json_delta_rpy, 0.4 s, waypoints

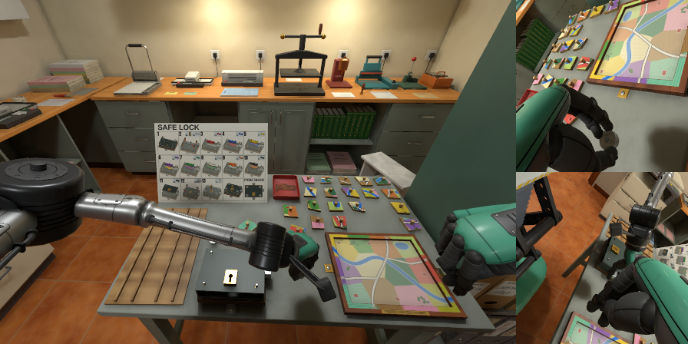R 296 -260 1082, 0 0 -100, -2 100 0, 0, tips 16 63 116, 24 50 125, 5 39 120, -10 41 62, -21 40 56. L 395 -59 895, 0 0 -100, -78 62 -1, 17, tips 16 -30 124, 24 -63 125, 7 -61 126, -10 -43 56, -22 -42 51. Base. Head 6 34. Camera 111 10 1397, 80 9 -60, 11 -99 -1

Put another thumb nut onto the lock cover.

{"right": {"position": {"x": -0.2, "y": -0.1, "z": -0.1}, "rotation": {"roll": 0.0, "pitch": 0.2, "yaw": 0.4}, "thumb": {"thumb_x": -1.0, "thumb_y": -16.0, "thumb_z": 7.1}, "index": {"index_x": -0.9, "index_y": -1.3, "index_z": -0.9}, "middle": {"middle_x": 1.0, "middle_y": 9.6, "middle_z": 4.7}, "ring": {"ring_x": -0.1, "ring_y": 0.3, "ring_z": 0.4}, "little": {"little_x": 0.5, "little_y": 0.0, "little_z": 0.6}}, "left": {"position": {"x": -4.1, "y": 11.0, "z": 6.2}, "rotation": {"roll": -0.1, "pitch": 0.0, "yaw": 12.7}, "grip": 0.02, "thumb": {"thumb_x": 0.1, "thumb_y": -10.5, "thumb_z": -2.9}, "index": {"index_x": -0.8, "index_y": 4.8, "index_z": -1.3}, "middle": {"middle_x": -0.5, "middle_y": 6.3, "middle_z": -2.5}, "ring": {"ring_x": -0.2, "ring_y": 0.3, "ring_z": 0.0}, "little": {"little_x": 0.7, "little_y": 1.3, "little_z": 1.4}}, "base": {"forward": -0.1, "left": 0.0, "turn_left": 0.0}}
